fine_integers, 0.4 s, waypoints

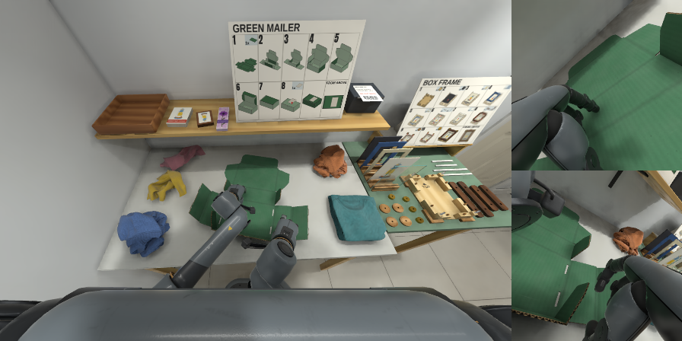R 305 -88 87, 5 -3 -100, 88 -46 6, 25, tips 18 17 107, 26 75 109, 6 43 75, -13 40 67. L 476 70 15, 2 0 -100, -99 11 -2, 68, tips 12 12 121, 29 -101 125, 6 -44 73, -13 -41 65. Base. Head 0 53. Camera 122 0 715, 60 0 -80, 0 -100 0
30499,-8843,8708,26446,15978,504,2505,1756,1736,10737,2650,7452,10917,560,4330,7482,-1311,4035,6688,47576,7005,1484,-20880,23295,-279,6830,1227,1230,12133,2856,-10113,12498,560,-4387,7334,-1318,-4070,6515,0,0,0,-1,9256

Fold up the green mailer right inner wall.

30639,-8246,4022,26299,16226,464,2505,1832,1712,10723,2646,7438,10927,560,4338,7482,-1313,3956,6693,47562,7137,715,-21009,23177,-223,5315,1706,729,12320,2918,-10140,12492,560,-4388,7298,-1323,-4066,6457,-1,-1,2,1,9256
